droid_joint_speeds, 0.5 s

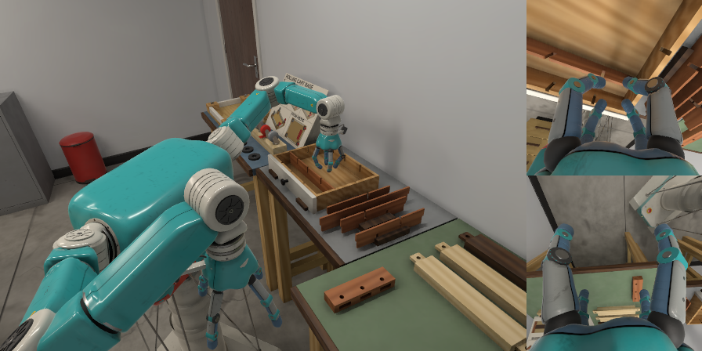R joints 96 64 -50 100 -70 115 155, 427 -247 249, 0 0 -100, 0 100 0, 126, tips 0 -73 123, 72 0 123, 0 72 123, -72 0 123. L joints 123 111 -114 117 -72 88 53, 342 468 121, -3 -3 -100, 89 46 -4, 37, tips 0 25 123, 25 0 123, 0 -25 123, -25 0 123. Torso joints 329. Base. Camera 679 -535 710, -45 74 -50, 88 47 -10

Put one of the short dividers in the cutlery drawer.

[-0.01, 0.00, 0.00, 0.01, 0.00, -0.01, 0.00, 0.00, 0.000, 0.000, 0.000, 0.000, 0.000, 0.000, 0.000, 0.000, 0.000, 0.000, 0.000, 0.000, -0.02, -0.95, -0.17, -0.60, 0.29, -0.40, 1.26, 0.71, 0.000, 0.000, 0.000, 0.000, 0.000, 0.000, 0.000, 0.000, 0.000, 0.000, 0.000, 0.000, 0.003, 0.000, 0.000, 0.000]
